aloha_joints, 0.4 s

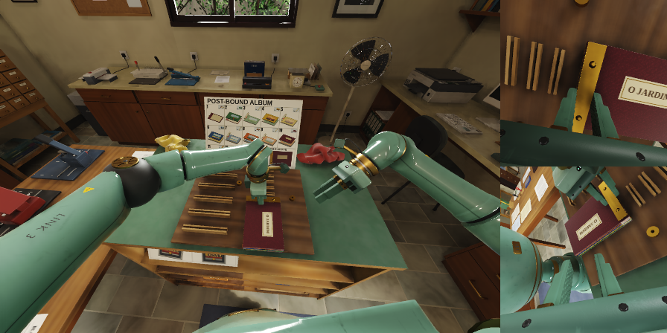R joints 28 60 -25 107 -100 101 -60, 374 -242 165, -14 75 -65, 79 -31 -53, 32. L joints 79 -5 -98 62 -121 86 -57, 460 -89 53, -4 -10 -99, -98 18 2, 21. Torso joints 406. Base. Head -7 46. Camera 124 -10 570, 69 -8 -72, -12 -99 0
[1.385, -0.094, -1.717, 1.083, -2.112, 1.503, -0.991, 0.19, 0.481, 1.039, -0.433, 1.862, -1.754, 1.766, -1.039, 0.29, 0.406, 0.000, 0.000, 0.000, -0.121, 0.798]

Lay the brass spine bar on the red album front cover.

[1.385, -0.095, -1.717, 1.082, -2.112, 1.503, -0.991, 0.19, 0.483, 1.039, -0.434, 1.860, -1.754, 1.767, -1.040, 0.40, 0.406, 0.000, 0.000, 0.000, -0.122, 0.799]
